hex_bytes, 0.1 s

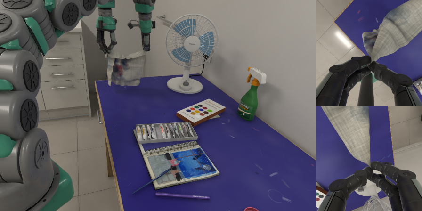R -41 270 1042, 6 97 22, -13 -21 97, 0, tips 0 -1 144, 12 11 145, -12 2 147. L -221 271 968, 0 100 0, 91 0 -41, 0, tips 0 7 146, 12 -5 147, -12 -4 148. Camera 498, 3 50 87, 100 -7 0

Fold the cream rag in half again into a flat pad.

7F178E89685782B801FFF8008008008008008008008008007C483D8AA800800800FFF800800800800800800800800800
